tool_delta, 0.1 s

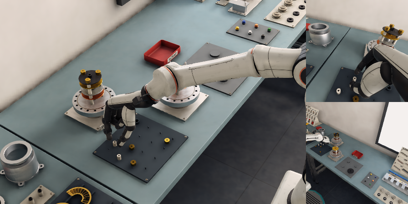R -178 1048 1037, -27 91 -32, -76 0 65, 12, tips 21 43 176, 22 90 178, 9 62 106, -14 57 94, -30 56 85. Base. Camera 1079, -3 66 75, 100 5 0

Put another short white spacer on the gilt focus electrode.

R496502507500500500496t500503500i500496500m500500500r500500500l501500500 B500500500
